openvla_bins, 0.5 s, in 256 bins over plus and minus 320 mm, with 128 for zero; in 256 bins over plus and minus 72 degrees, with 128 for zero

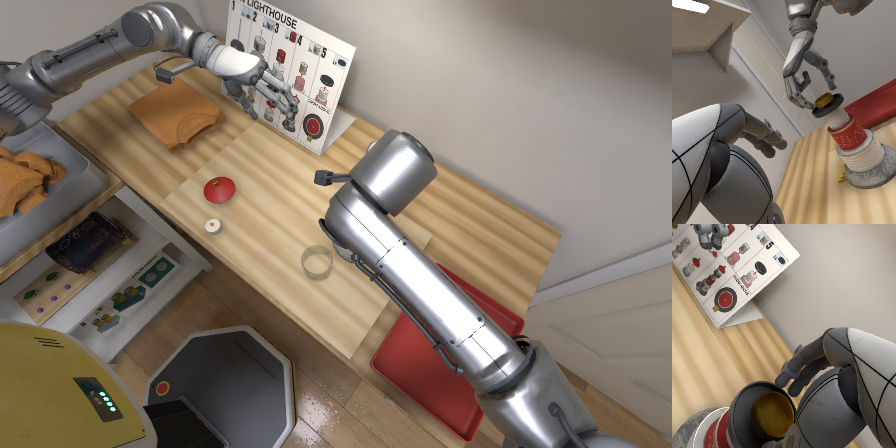R 69 -66 580, -2 45 89, 19 -87 45, 55, tips 13 15 134, 26 86 135, 7 86 136, -11 44 71. L -142 -239 657, 42 54 74, -84 -8 53, 99, tips 9 7 133, 26 -109 135, 7 -109 135, -11 -43 71. Base. Camera 1537, 3 -44 -90

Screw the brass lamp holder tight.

128 128 128 131 86 42 136 128 128 128 128 128 128 128 128 128 128 128 128 128 128 128 128 128 128 244 128 128 128 128 128 128 128 128 128 128 128 128 128 128 128
